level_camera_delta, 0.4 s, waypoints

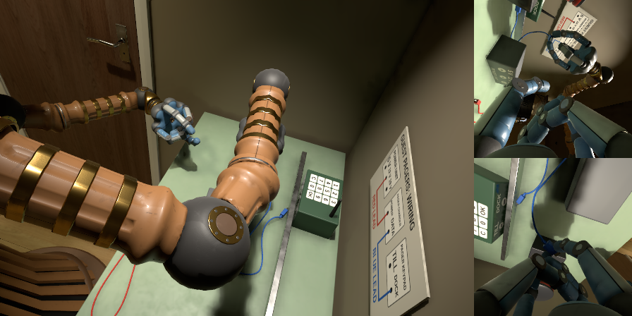R 139 665 630, 5 99 13, -78 -4 62, 0, tips 0 34 114, 15 0 180, 0 -8 139, -17 0 181. L -50 660 715, 66 -15 -73, 66 -34 67, 0, tips 0 -35 115, 22 0 179, 0 7 139, -22 0 179. Base. Camera 832, 9 72 69, 99 -13 0

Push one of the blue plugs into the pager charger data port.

R509475483535538514500t500499505i489499494m500495491r512500494 L526487486505504500500t500501505i500500500m500506491r500500500 B500500500
